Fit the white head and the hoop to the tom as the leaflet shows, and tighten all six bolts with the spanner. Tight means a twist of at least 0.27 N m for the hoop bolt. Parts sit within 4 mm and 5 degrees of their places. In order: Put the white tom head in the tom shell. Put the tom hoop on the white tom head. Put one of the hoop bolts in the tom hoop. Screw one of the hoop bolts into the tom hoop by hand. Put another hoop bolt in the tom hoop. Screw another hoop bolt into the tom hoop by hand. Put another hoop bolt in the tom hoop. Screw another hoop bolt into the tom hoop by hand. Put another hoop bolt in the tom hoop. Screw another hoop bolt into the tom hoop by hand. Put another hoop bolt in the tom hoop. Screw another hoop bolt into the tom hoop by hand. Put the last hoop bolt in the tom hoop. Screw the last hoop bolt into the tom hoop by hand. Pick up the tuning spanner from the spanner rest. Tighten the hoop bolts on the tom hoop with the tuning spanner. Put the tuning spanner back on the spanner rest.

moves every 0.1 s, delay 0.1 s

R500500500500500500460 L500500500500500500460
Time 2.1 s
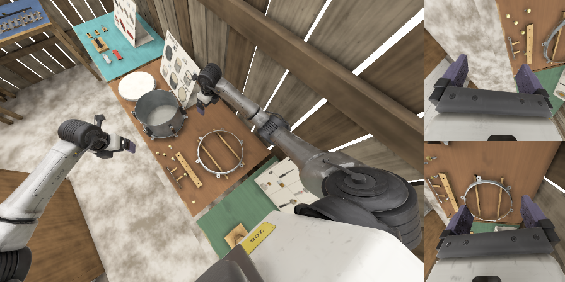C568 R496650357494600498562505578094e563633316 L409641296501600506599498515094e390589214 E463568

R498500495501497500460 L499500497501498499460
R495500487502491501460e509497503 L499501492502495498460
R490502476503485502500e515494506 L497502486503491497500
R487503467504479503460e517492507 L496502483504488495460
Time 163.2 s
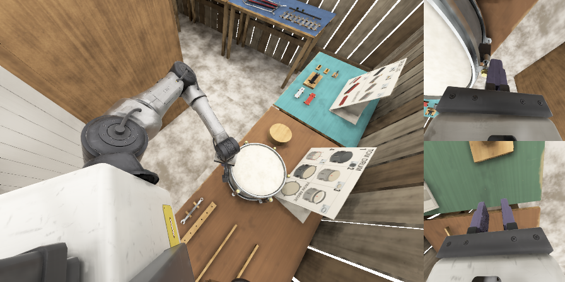C564 R436689182483593468427510567027e523658184 L514679305500600499403500525000e468604365 E570564

L508500523
L508500522
L503500515
L498500505
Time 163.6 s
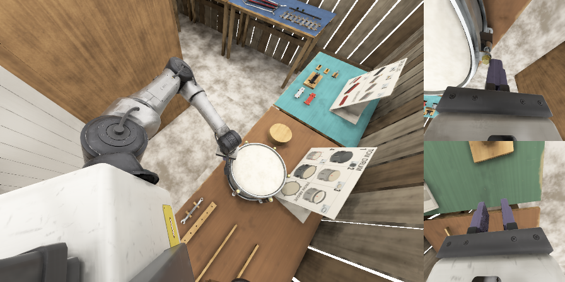C564 R436689182483593468427510567027e524658184 L516680314500600498403500526000e465601367 E570564

L492500485
L491500469
L496500474
L503500491
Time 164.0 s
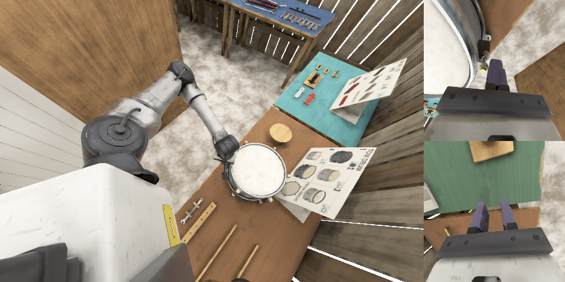C564 R436689182483593468427510567027e523658184 L514680306500600499403501525000e466603366 E570564

L506499508
L506499516e497490504
L506499514
hold
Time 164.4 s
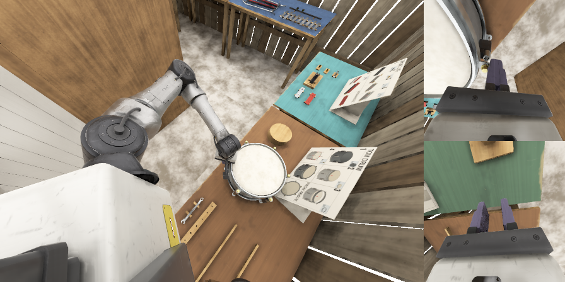C563 R437686184484593468426510567027e524654187 L515676312500600499403500525000e466599368 E570564

hold
hold
L505500511
L507500519
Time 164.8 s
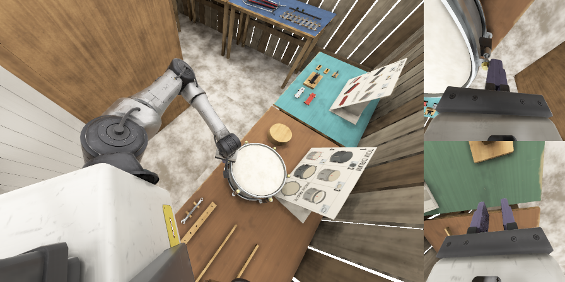C564 R436690182483593468427510567027e524658184 L515680310500600499403500526000e467602366 E570564

L505500517
L499500505
L491500483
L490500469
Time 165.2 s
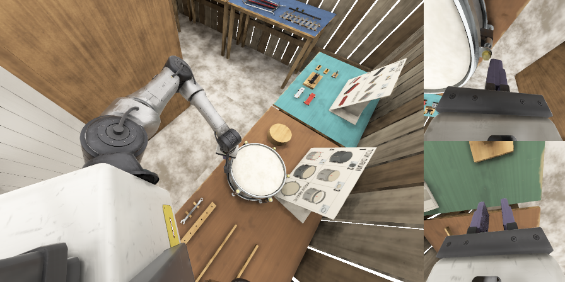C564 R436690182483593468427510567027e523658184 L516680314500600499403500525000e464600367 E570564

L497500475
L503500491
L506500507
L508500517
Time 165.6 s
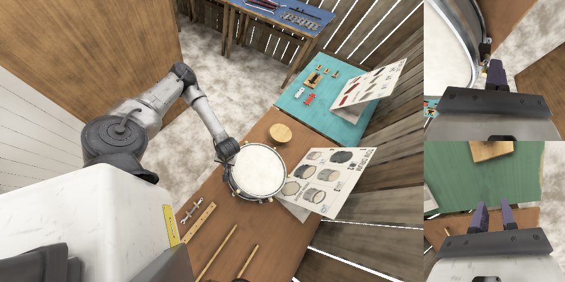C564 R436690182483593468427510567027e524658184 L514680306500600499403500525000e468604365 E570564

L509500523
L509500523
L505500516
L499500505
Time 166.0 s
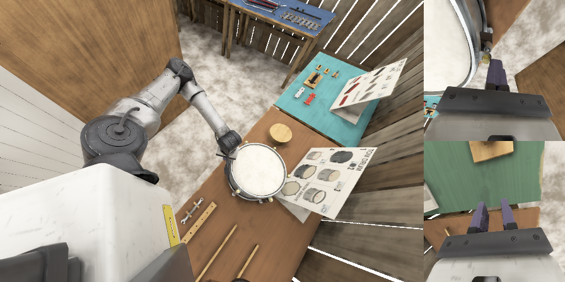C564 R438688182484593468427510567027e526656184 L518679314500600499403500525000e467600367 E570564

L492500485
L490500470
L496500475
L503500491
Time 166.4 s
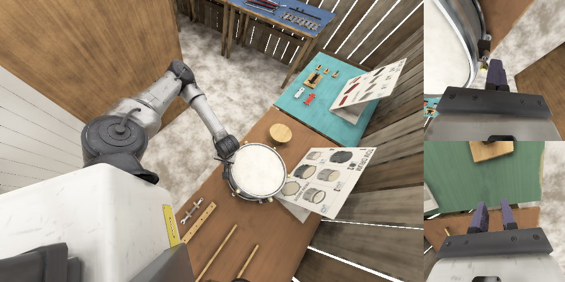C564 R436690182483593468427510567027e523658184 L514680306500600499403501525000e466603366 E570564

L506500507
L507500517
L508500523
L508500523
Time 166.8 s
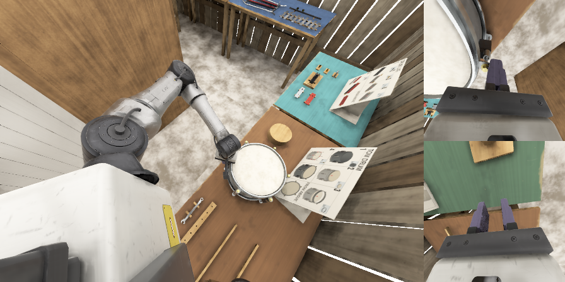C563 R437686184484593468426510567027e524654187 L515676312500600499403500525000e466600368 E570564

L504500516e496491504
L498500505
L492500485
L490500469
